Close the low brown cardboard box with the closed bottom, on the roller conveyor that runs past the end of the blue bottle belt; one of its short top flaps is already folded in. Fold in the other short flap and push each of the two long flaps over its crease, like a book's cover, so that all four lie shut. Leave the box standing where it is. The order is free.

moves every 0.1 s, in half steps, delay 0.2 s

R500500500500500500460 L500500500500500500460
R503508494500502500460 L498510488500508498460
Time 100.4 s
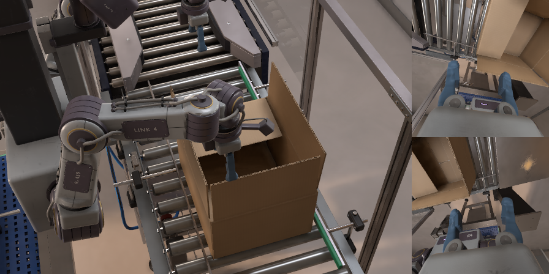C549 R497725431500600500528500404072e435677418 L482726536500600500528500404072e415680522

R508518481500508500460 L496524472499518496460
R512534466500514500460 L492536455499530496460
R516546456500518500460 L491544447499536494460
R519554447500520500460 L490548441499538494460
R523558441500522500460 L490550441499538492460
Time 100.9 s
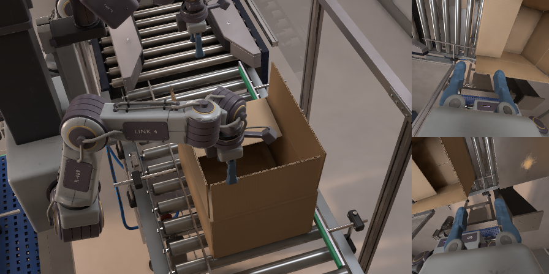C549 R498728427500600500523500403045e436677419 L482730532502600500518500402046e413680521

R522560439500522498500 L490548439499538494467
R522562439498524498500 L490548441499540494500
R522560439498524498500 L490548439499540494500
R522560439498524498500 L492550439499540492500
R521556443500520500500 L492548440499538492500
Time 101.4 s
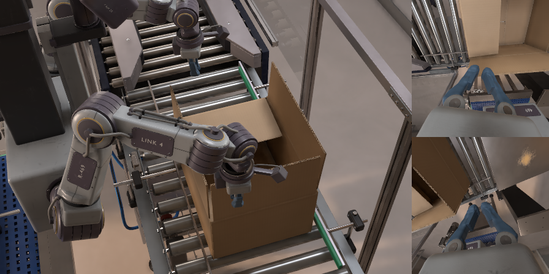C549 R503740415500600501508501400000e441679423 L480740519506600499490500401001e410678517

R520550451500518500500 L493546442499536492500
R514536464498514500500 L494536456499528496500
R508520481498508498500 L497522474498518498500
R503508492
hold
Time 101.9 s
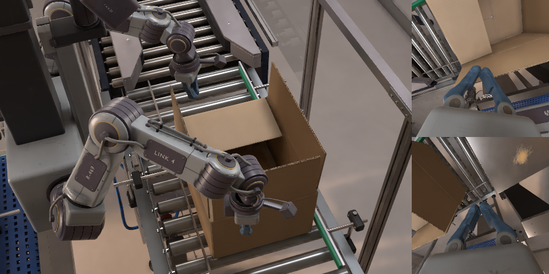C549 R507751405500600501495500400000e448682422 L478750508510599497465500406000e409678512

hold
hold
B500499501
B499496508
B497491521
B495485536
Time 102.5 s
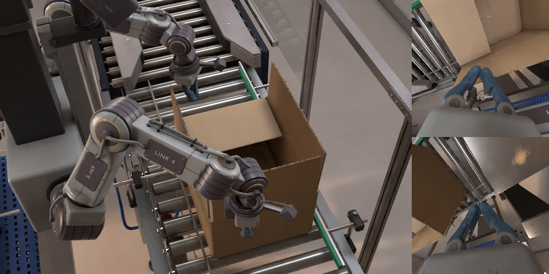C549 R507751405500600500494500400000e448683422 L478750507510599495463500407000e410678512

B494478549
B493473560
B493469569
B492467574
L500500500502500500500 B492466576
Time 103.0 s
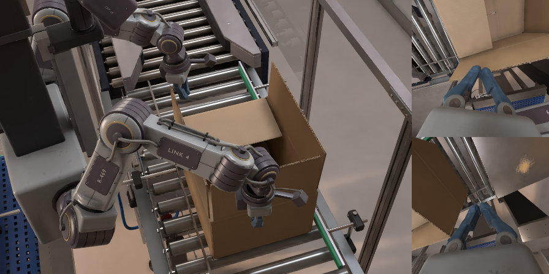C549 R514751412500600500508500400000e454683421 L471750510511599497477499403000e403678505

B492467576
B492468572
B493471566
B494475557
B495480545
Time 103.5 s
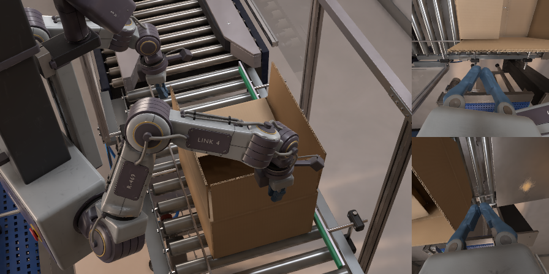C549 R525751429500600500535500406000e464683421 L457750511511599501504500400000e392678488

B496486532
B498493517
hold
hold
hold
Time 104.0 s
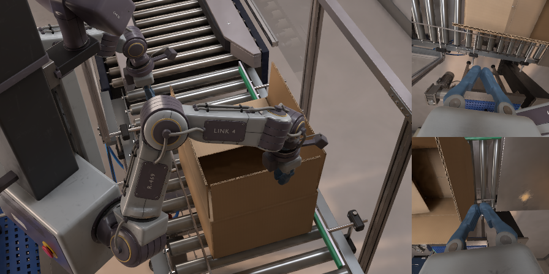C549 R529751439500600500548500412000e470683423 L450750510511599502519500402000e389678478

hold
hold
R495528511
R491556521
R484576536
R482578547
